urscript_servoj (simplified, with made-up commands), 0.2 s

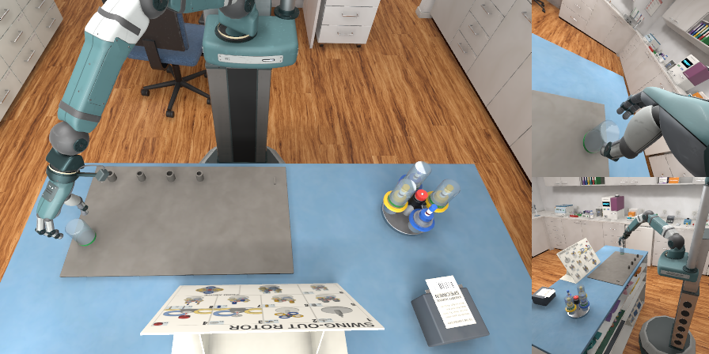R joints 35 61 68 12 0, 670 -409 110, 3 -2 -100, 82 -58 3, 62, tips 15 8 124, 22 85 125, 4 85 125. Torso joints 748. Base. Camera 1039 51 862, -56 5 -83, 2 100 4
servoj([0.6117, 1.0727, 1.1871, 0.2014, 0.0035])
rq_move(92)
set_thumb([0.015, 0.008, 0.124])
set_index([0.022, 0.085, 0.125])
set_middle([0.004, 0.085, 0.125])
set_torso([0.748])
set_base([0.000, 0.000, 0.0000])

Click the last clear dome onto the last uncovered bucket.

servoj([0.6119, 1.0980, 1.1771, 0.1840, 0.0024])
set_index([0.021, 0.085, 0.125])
set_base([0.000, 0.000, 0.0001])
